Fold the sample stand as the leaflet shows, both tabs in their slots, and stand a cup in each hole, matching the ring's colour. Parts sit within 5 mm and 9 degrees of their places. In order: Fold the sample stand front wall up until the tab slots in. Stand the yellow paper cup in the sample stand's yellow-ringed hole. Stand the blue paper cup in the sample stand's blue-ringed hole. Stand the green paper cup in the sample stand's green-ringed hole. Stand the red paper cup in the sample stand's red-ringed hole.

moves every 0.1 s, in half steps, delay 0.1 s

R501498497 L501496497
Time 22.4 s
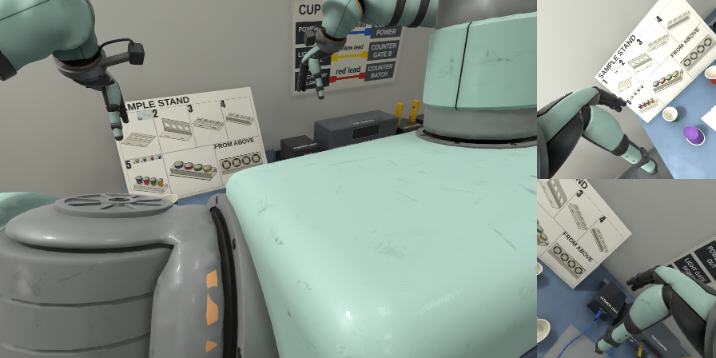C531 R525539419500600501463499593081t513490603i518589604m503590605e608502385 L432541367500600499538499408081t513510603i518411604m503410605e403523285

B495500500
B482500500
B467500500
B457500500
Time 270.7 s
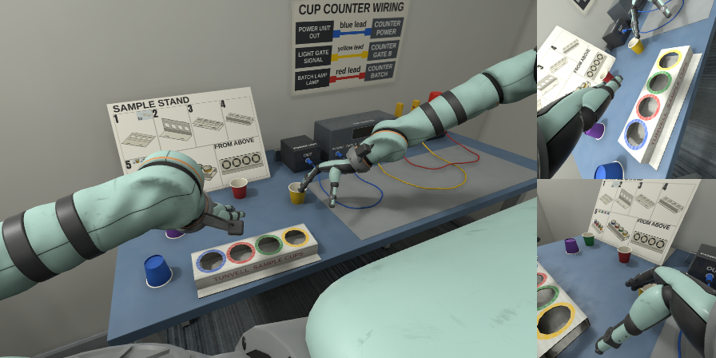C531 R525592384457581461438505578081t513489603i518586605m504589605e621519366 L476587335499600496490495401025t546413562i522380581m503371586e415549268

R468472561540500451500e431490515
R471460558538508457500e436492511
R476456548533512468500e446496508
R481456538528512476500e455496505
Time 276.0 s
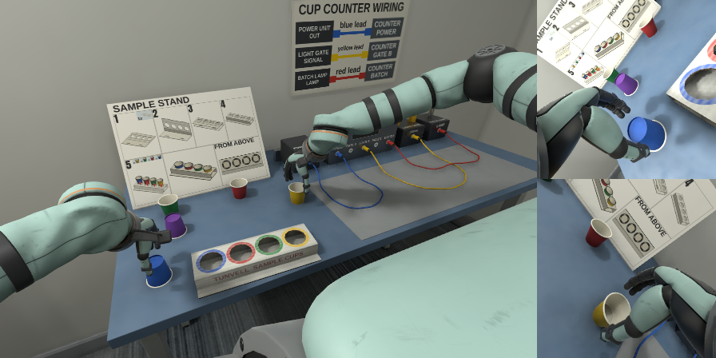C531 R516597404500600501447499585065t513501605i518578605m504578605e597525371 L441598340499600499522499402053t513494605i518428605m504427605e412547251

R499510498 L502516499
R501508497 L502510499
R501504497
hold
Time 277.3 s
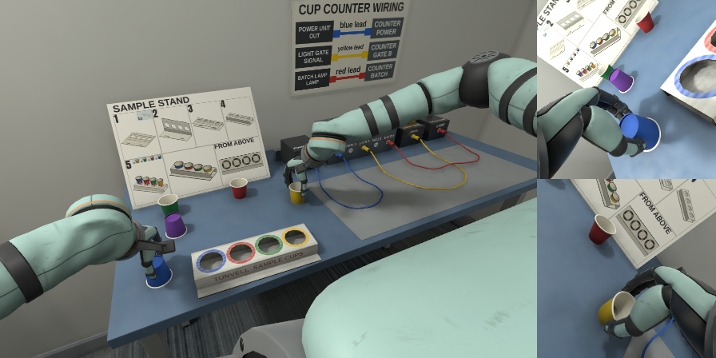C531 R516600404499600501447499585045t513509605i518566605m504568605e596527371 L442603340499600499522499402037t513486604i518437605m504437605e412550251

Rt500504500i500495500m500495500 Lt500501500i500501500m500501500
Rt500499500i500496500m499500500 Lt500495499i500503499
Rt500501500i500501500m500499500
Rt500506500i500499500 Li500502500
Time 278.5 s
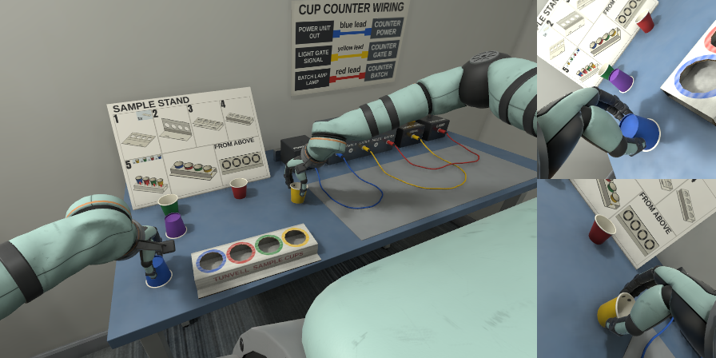C531 R516600404499600501447499585037t513513604i518560605m504564605e596527371 L442603340499600499522499402034t513485604i518439605m504439605e412550251

R502490499t500504500i500499500 L501486497
R504482499 L501472497
R503474497 L502458499
R503468497t500503500 L504450501501498496500
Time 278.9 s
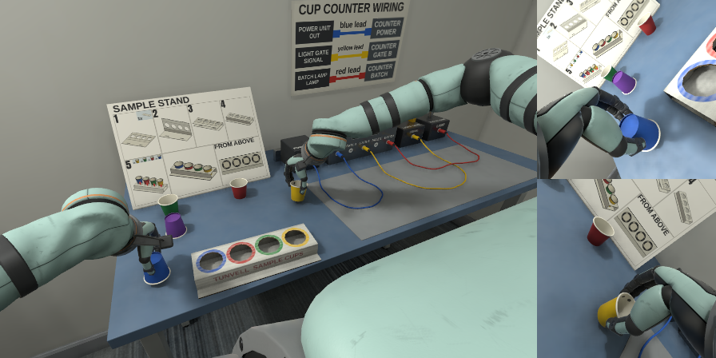C531 R516598404499600501447499585037t513513605i518561605m504564605e597526371 L441599340499600499522499402033t513485604i518439605m504439605e412548251

R504466492 L509456501503498484500
R502468489 L514468504506498473500
R500474481 L515472506508498468500
R498478475 L515472508510498467500
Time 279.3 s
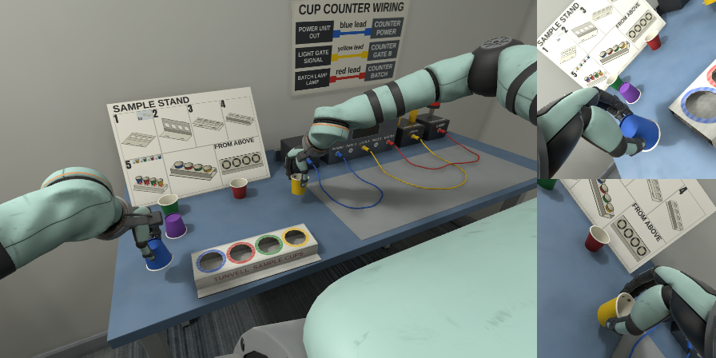C531 R516591402499600501447499585037t513513605i518560605m504564605e598522371 L444591341514599502523499403033t513485604i518439605m504439605e411543249

R499480471 L515472506508496468500
R501480470 L516472505508496468500
R500486468t500504499i500498500 L519478506510498467500
R497492467 L519484506510498467500
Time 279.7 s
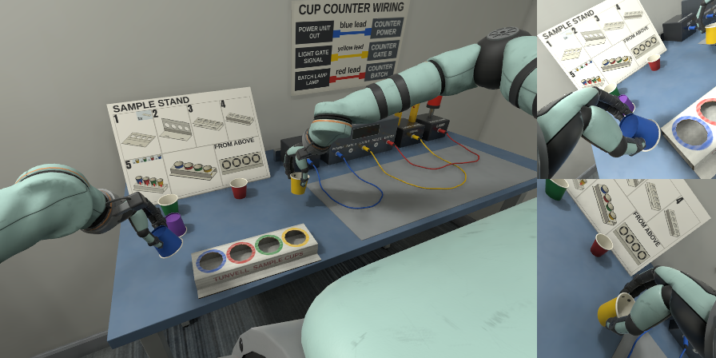C531 R515588396499600501447499585036t513513605i518560605m504564605e598518370 L448585343538592509525499403033t513485604i518439605m504439605e411542246

R495496468 L521488506510498467500
R495496468 L523490505511498469500
R495496468 L521488506513496468500
R497496467 L521488506513496468500
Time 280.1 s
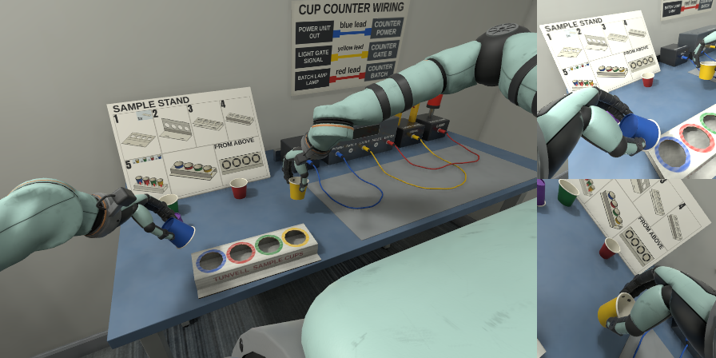C531 R514587389499600501447499585036t513514604i518560605m504564605e597517370 L453582345559579517527500404033t513485604i518439605m504439605e412544244

R497498465 L522490508511498469500
R497498465 L522490508511498469500
R495498468 L522490508511498469500
R495496468 L522490508511498469500
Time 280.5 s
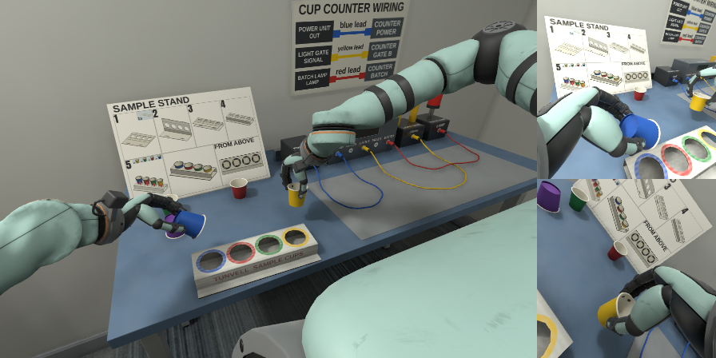C531 R513587382499600501447499585036t513514604i518560605m504564605e595516370 L457579347576561524529502404033t513485604i518439605m504439605e413551242

R497496467 L523490507512496466500
R497496467 L523490505512496466500
R499496465 L523492507511498469500
R499496466 L524492509511498469500
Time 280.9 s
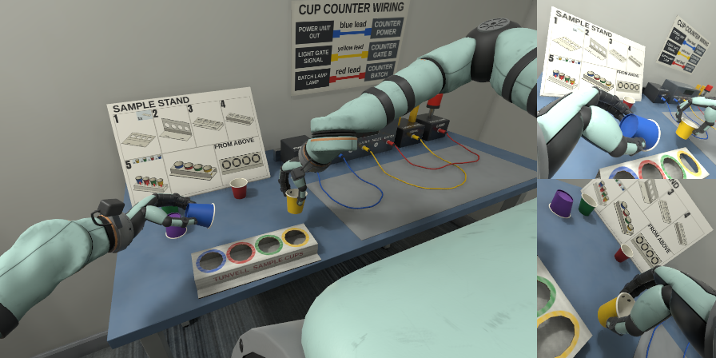C531 R511587375499600501447499585036t513514604i518560605m504564605e592515370 L462577349588538530531502405033t513485604i518439605m504439605e416562241

R499498466 L526490508511496469500
R499500466 L524490509511496469500
R499498466 L523490507513496468500
R497498467 L523492507513498468500t501497500i499503499
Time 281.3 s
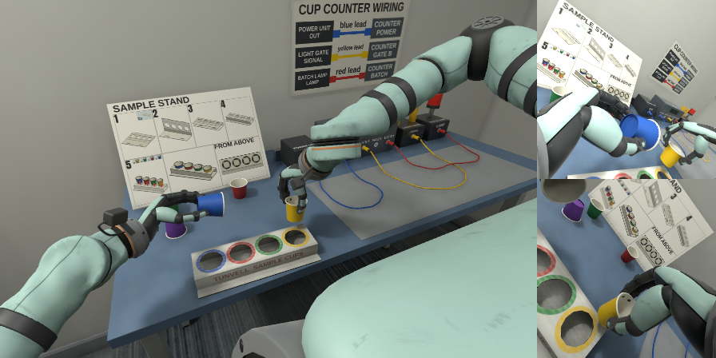C531 R510587367499600501447499585036t513514604i518560605m504564605e589514369 L467574351593514534534501406033t513485604i518439605m504439605e423576242

R497498467 L525492506511498469500
R497500467 L528490507511498469500
R498504469 L528492509510496467500
R501508472 L526492508511496469500
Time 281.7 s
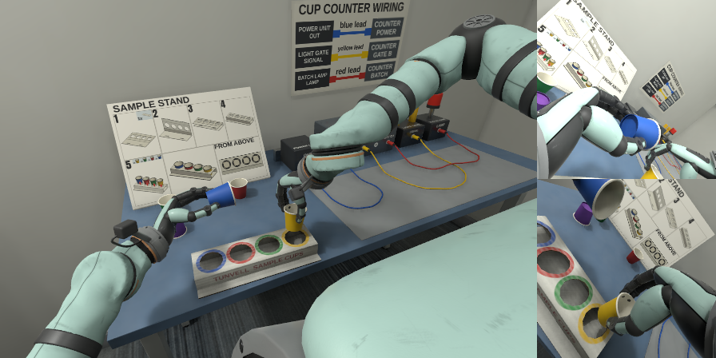C531 R509588360499600501447499585036t513514604i518560605m504564605e585514369 L472572353593488536536501407032t513485604i517440605m504439605e434590243

R501508478 L521492506509498476500
R501504483 L516494505507498483500
R501500491 L509496503503498491500
L504496499
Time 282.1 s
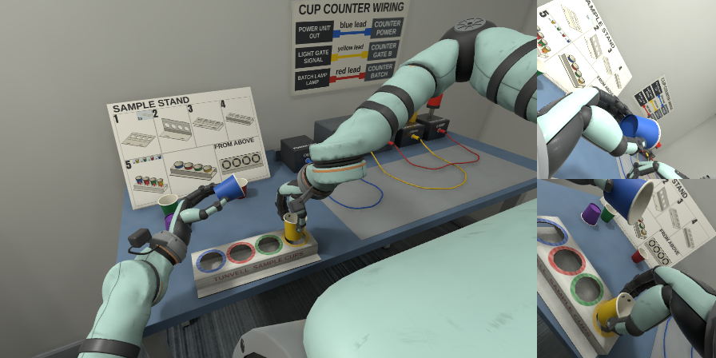C531 R509589356499600501447499585036t513514604i518560605m504564605e582514368 L475571355588470536538500407032t513485604i517440605m504439605e446600245

R501498497
hold
hold
hold
R504498501504500499500
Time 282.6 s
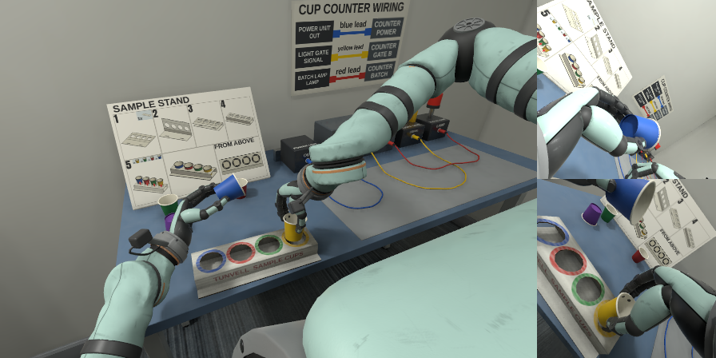C531 R509590356499600501447499585036t513514604i518560605m504564605e581515368 L475571355588470536538500408032t513485604i517440605m504439605e447600245

R504500501508500497500
R501502502511500496500
R501506502515500495500 Lt499496500i501502500m500501500
R503506503517500494500
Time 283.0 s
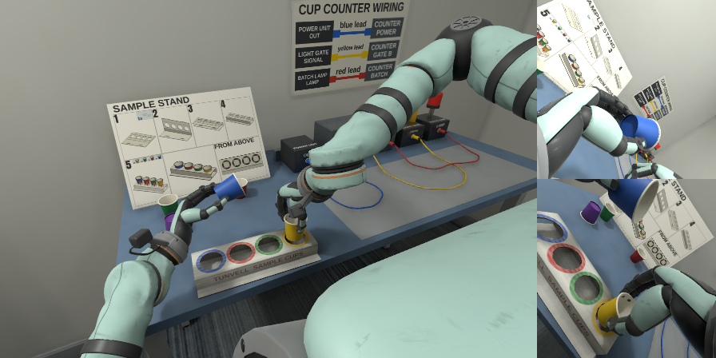C531 R509590356501600506447496585035t513514604i518560605m504564605e579514367 L475571355588470536538500408032t513485604i517440605m504440605e447600245

R503506503515500495500e471488489
R503508501
R502510499e488496496
R504512499
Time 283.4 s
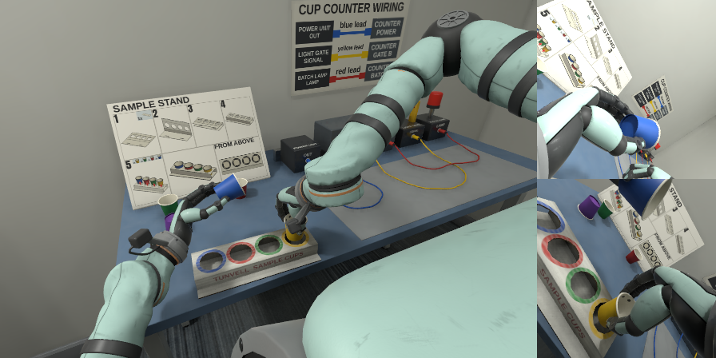C531 R509592358505599516447489584035t513514604i518560605m504564605e573512365 L475571355588470536538500407032t512484604i518440605m504439605e447600245

R504512499
R502514499
R502514499e485502494
R501512497e488496496 Lt501496500i499503500m500502500
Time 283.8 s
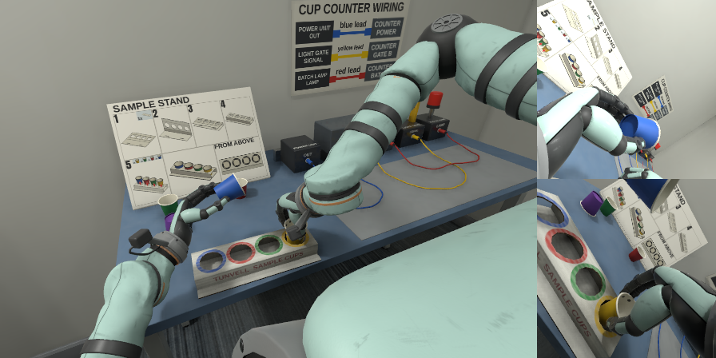C531 R509596358505599515447490584035t513514604i518560605m504564605e571513365 L475571355588470536538500407032t512484604i518440605m504439605e447600245

R501510497e491500497
R501510497
R502506499
R504502499
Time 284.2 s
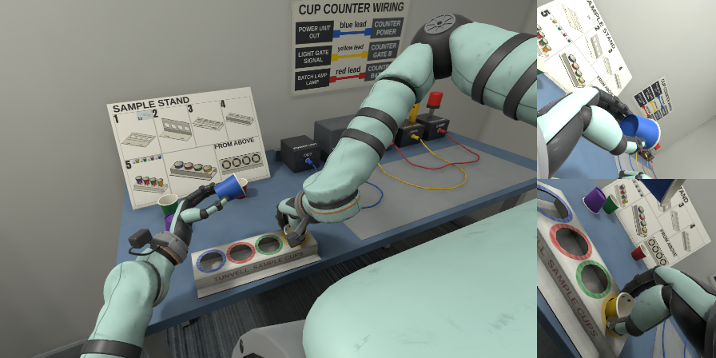C531 R509599357505599516447489584035t513514604i518560605m504564605e568513364 L475571355588470536538500407031t513484605i517440605m504440605e447600245

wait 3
Rt500502500m500499500
Rt500501500i500499500m500499500
Rt500499500i500501500m500501500
Rt500498500i500502500m500502500
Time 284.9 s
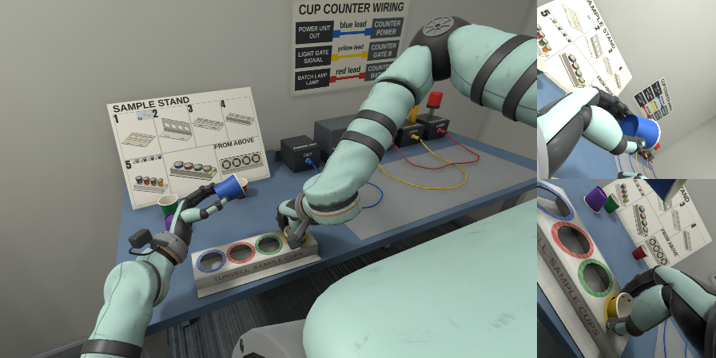C531 R509600357505599516447489584036t513513604i518560605m504564605e568513364 L475571355588470536538500407031t513484605i517440605m504440605e447600245

Rt500497500i500503500m500503500
Rt500497500i500503500m500503500
Rt500492500i500511500m500508500
Rt500487500i500516500m500513500
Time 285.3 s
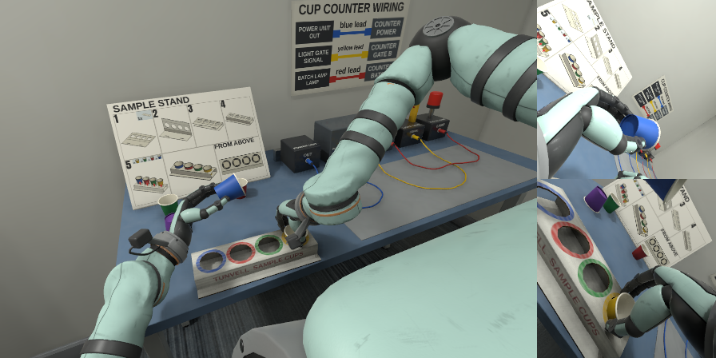C531 R509600357505599516447489584041t513511604i518563605m504567605e568513364 L475571355588470536538500407031t513484605i517440605m504440605e447600245

Rt500488500i500514500
Rt500494500
hold
hold
R502494499
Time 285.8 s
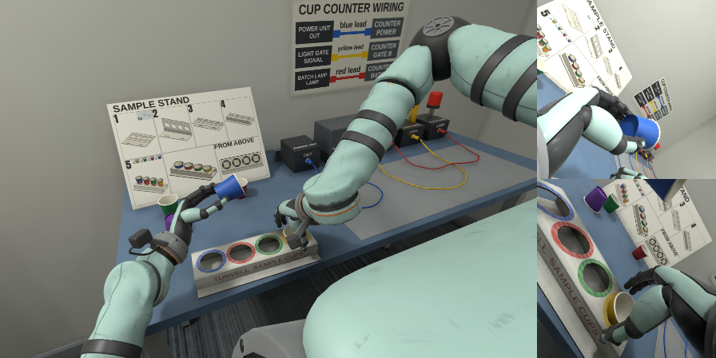C531 R509600357505599516447489584068t513499604i518579605m503580605e568513364 L475571355588470536538500407031t513484605i517440605m504440605e447600245

R502488499
R504480499
R504472499
R504468501
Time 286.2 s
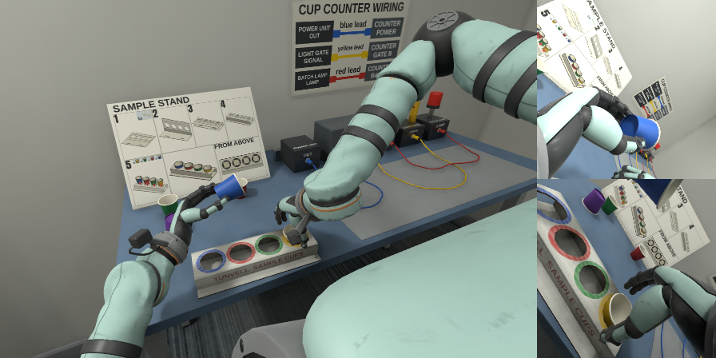C531 R510597357505599516447489584068t513499604i518579605m504580605e569511364 L475571355588470536538500407031t513484605i517440605m504440605e447600245

R504468505
R504476505
R503488501
hold
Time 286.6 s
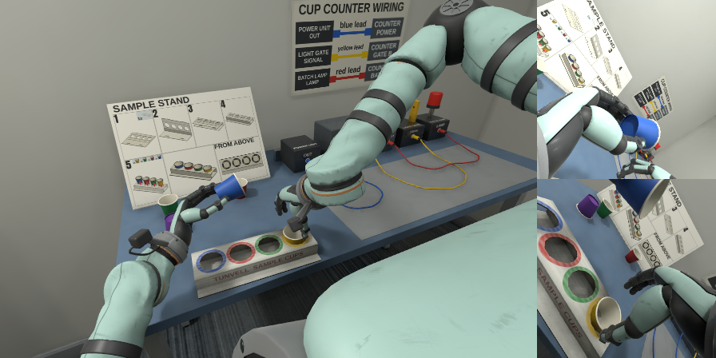C531 R510592358505599516447489584068t513499604i518579605m504580605e572507364 L475571355588470536538500407031t513484605i517440605m504440605e447600245

hold
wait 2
R503498501
hold
hold
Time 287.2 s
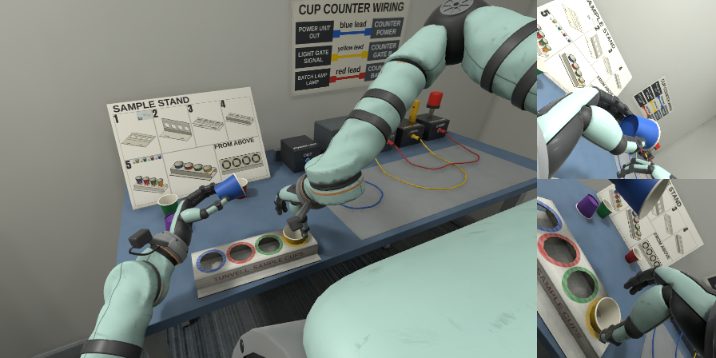C531 R510592359505599516447489584068t513499604i518579605m504580605e572507364 L475571355588470536538500407031t513484605i517440605m504440605e447600245

hold
R502492499497502503500
R501486502491506510500
R501480504486508515500
R501476508481510519500
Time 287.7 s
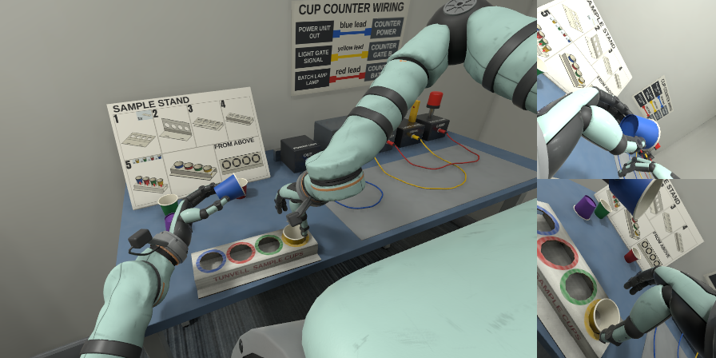C531 R510591359502599512449491585068t513499604i518579605m504580605e574507364 L475571355588470536538500407031t513484605i517440605m504440605e447600245

R501476508479514520500
R501476508480514522500
R501478508480512522500
R498480507480512522500
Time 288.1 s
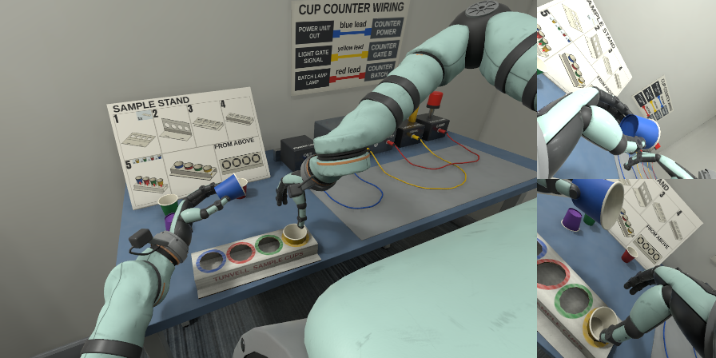C531 R509586360488599498458497591068t513499604i518579605m504580605e585510367 L475571355588470536538500407031t513484605i517440605m504440605e447600245

R497480505479512520500
R500478506479512520500
R500478506480514522500
R500478506480514522500
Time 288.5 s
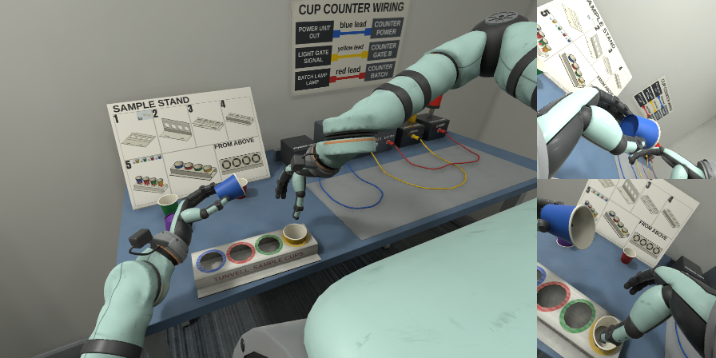C531 R508582362472595484467506594068t513499604i518579605m504580605e594513369 L475571355588470536538500407031t513484605i517440605m504440605e447600245

R500478506480512522500
R499478504479512520500
R499478504479512520500
R499480504480512522500
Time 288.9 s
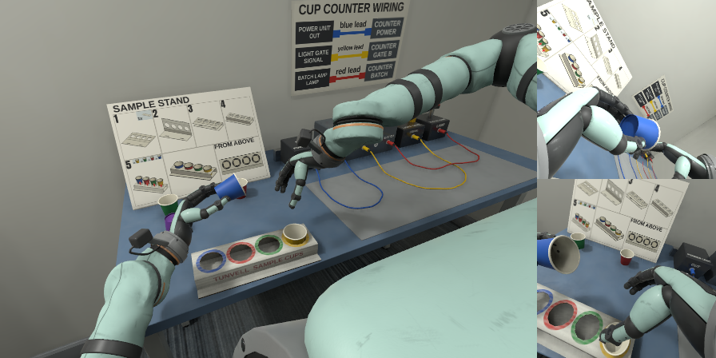C531 R507577363455586474475516595068t513499604i518579605m504580605e602518370 L475571355588470536538500407031t513484605i517440605m504440605e447600245

R494482502480512522500
R487484500480514522500
R482486498479514520500
R479486494479512520500
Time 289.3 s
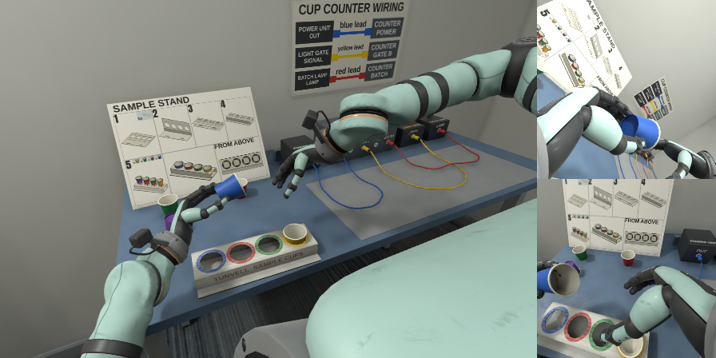C531 R505573364440572466481528594068t513499604i518579605m504580605e608523370 L475571355588470536538500407031t513484605i517440605m504440605e447600245

R477486495480512522500
R478484497480512522500
R480484496480512522500
R477486495480514522500
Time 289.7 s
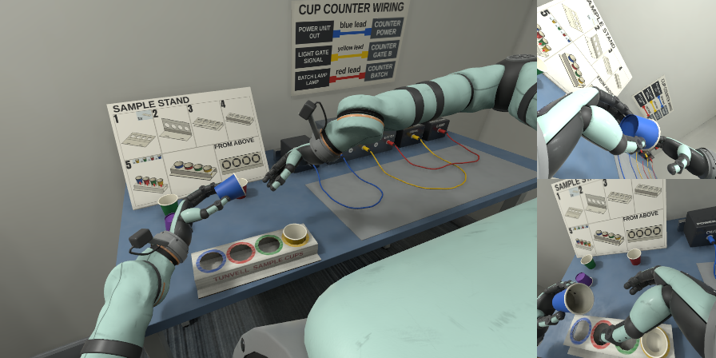C531 R500570363426556462484540590068t513499604i518579605m504580605e608529370 L475571355588470536538500407031t513484605i517440605m504440605e447600245

R477486495480514522500
R477488495479512520500
R482490496484510516500
R488492496489508512500
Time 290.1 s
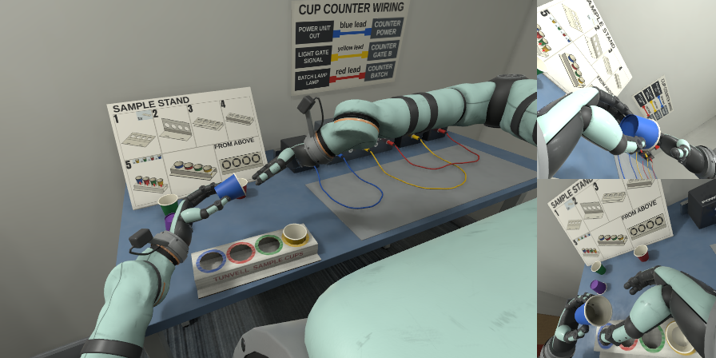C531 R494567363415538463486552585068t513499604i518579605m504580605e607537370 L475571355588470536538500408031t513484605i517440605m504440605e447600245

R494494496494504508500
hold
hold
R499498496t500501500
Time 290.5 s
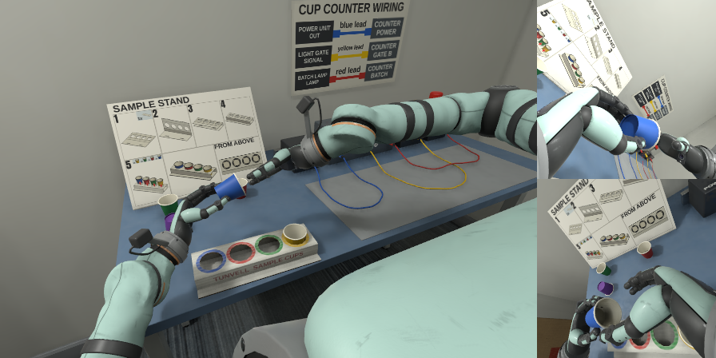C531 R492566362412531464486555582068t513499604i518579605m504580605e606541370 L475571355588470536538500407031t513484605i517440605m504440605e447600245

R494500494
R489500493t500502500i500499500m500499500
R485502492t500502500i500498500m500498500
R484502491t500505500i500497500
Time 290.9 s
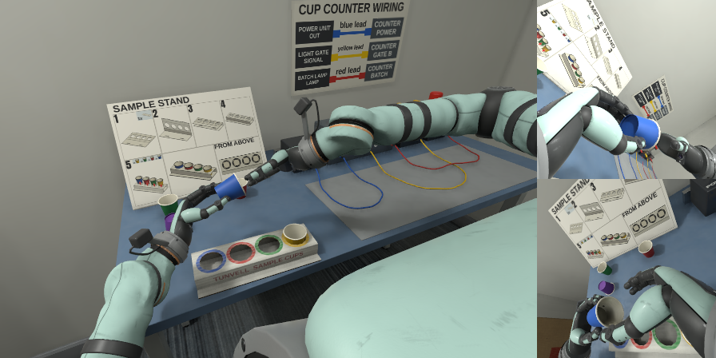C531 R491567362412531464486555582067t513500604i518579605m504580605e604541370 L475571355588470536538500408031t513484605i517440605m504440605e447600245

R484500491t500502500m500498500
R484500489t500504500i500497500
R486500490t499500500i500499500m500498500
R489500491
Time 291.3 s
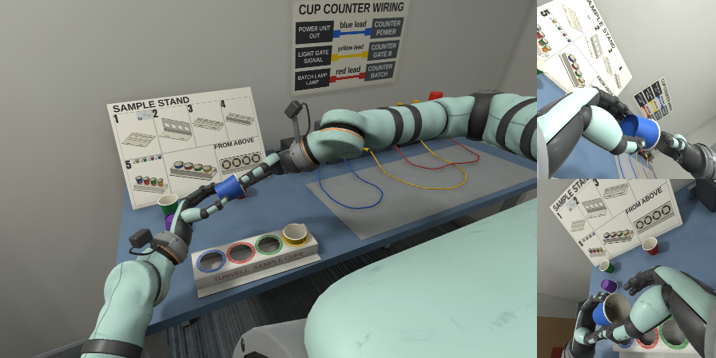C531 R486568360412531464486555582061t513503604i518576605m504577605e600543371 L475571355588470536538500408031t513484605i517440605m504440605e447600245

R494500494t500499500
hold
R501498497
hold
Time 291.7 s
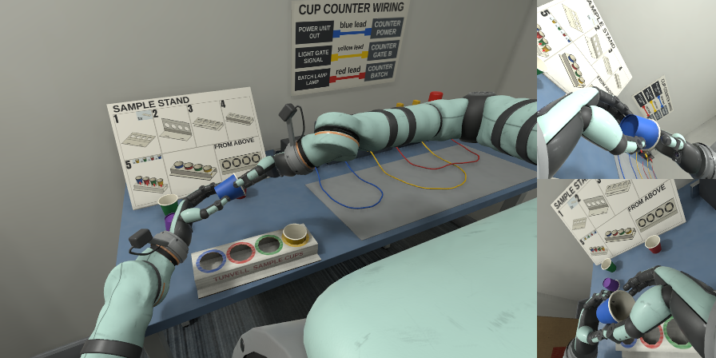C531 R485568359412531464486555582060t513503604i518576605m504576605e597543371 L475571355588470536538500407031t513484605i517440605m504440605e447600245

hold
Rt500506500i500495500m500495500
hold
Ri500495500m500495500
Rt500505500i500495500m500495500
Rt500505500i500495500m500495500
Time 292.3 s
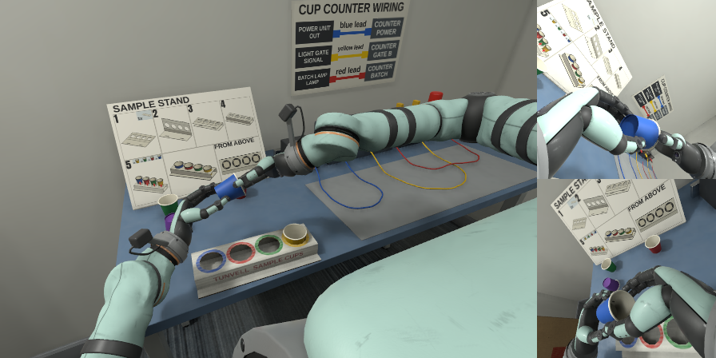C531 R484568359412531464486555582050t513508604i518571605m504571605e597543371 L475571355588470536538500407031t513484605i517440605m504440605e447600245

Rt500505500i500495500m500495500
Rt500504500i500495500m500495500
Rt499500500i500495500m500495500
Ri500499500m500499500
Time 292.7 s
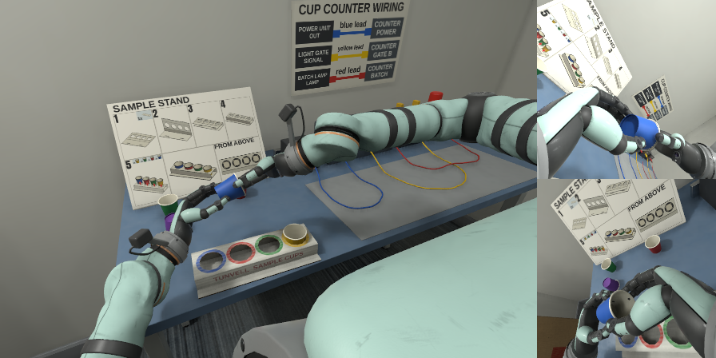C531 R485568359412531464486555582041t513513604i518565605m504566605e597543371 L475571355588470536538500407031t513484605i517440605m504440605e447600245

Rt500504500i500499500 Lt499496499i501502499m500502499
hold
Rm500499500
Ri500498500m500497500
